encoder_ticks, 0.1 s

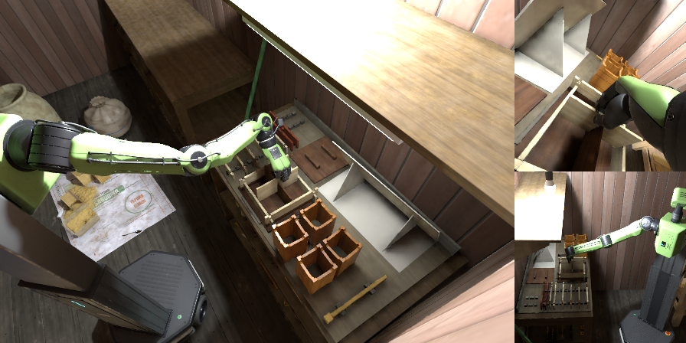R joints 30 47 43 -98 107, 358 -669 135, -6 -5 -100, -76 -64 7, 1, tips 15 39 124, 24 55 125, 6 55 125, -10 38 59. Torso joints 855. Base. Camera -304 -758 1054, 58 16 -80, 17 -98 -8
2388,2579,2541,938,3263,1,15,39,124,24,55,125,6,55,125,-10,38,59,855,0,0,2048

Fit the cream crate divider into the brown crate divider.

2399,2569,2498,976,3267,0,16,50,120,23,49,123,6,50,123,-10,38,59,855,0,0,2048
